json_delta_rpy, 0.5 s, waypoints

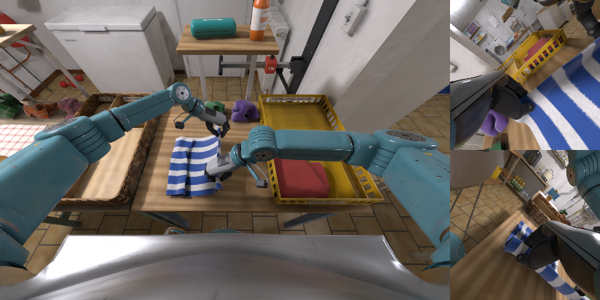R 323 22 91, 0 5 -100, 0 100 5, 2, tips 15 39 123, 20 56 124, 4 57 124. L 519 23 91, 0 -12 -99, 0 99 -12, 2, tips 16 -39 123, 22 -56 125, 4 -56 124. Base. Head 0 57. Camera 127 0 581, 54 0 -84, 0 -100 0

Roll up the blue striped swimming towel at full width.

{"right": {"position": {"x": 0.0, "y": -20.0, "z": 80.0}, "rotation": {"roll": -1.1, "pitch": 0.3, "yaw": 0.8}, "grip": 0.00, "thumb": {"thumb_x": 1.2, "thumb_y": 11.5, "thumb_z": -4.4}, "index": {"index_x": -0.3, "index_y": -7.5, "index_z": -2.7}, "middle": {"middle_x": 0.2, "middle_y": -2.8, "middle_z": -1.1}}, "left": {"position": {"x": 0.0, "y": -20.0, "z": 80.0}, "rotation": {"roll": -4.8, "pitch": -0.2, "yaw": 0.1}, "grip": 0.00, "thumb": {"thumb_x": 0.4, "thumb_y": -11.3, "thumb_z": -4.4}, "index": {"index_x": -1.1, "index_y": 10.4, "index_z": -4.2}, "middle": {"middle_x": -0.2, "middle_y": 3.2, "middle_z": -1.2}}, "base": {"forward": 0.0, "left": 0.7, "turn_left": 0.0}}
